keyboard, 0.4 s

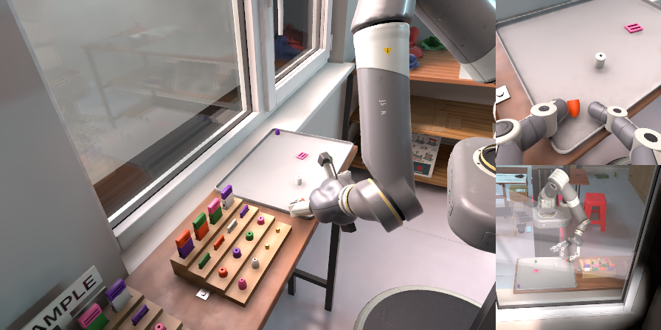R 103 527 606, -34 60 72, 91 2 42, 23, tips 0 -24 176, 30 123 159, 0 22 178, -30 125 157. Camera 552, -5 56 83, 100 8 0

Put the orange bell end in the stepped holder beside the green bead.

> a3 w2 q3 x5 thumb 0 1 -1 index 0 -3 2 middle 0 -2 -1 ring 0 -3 3
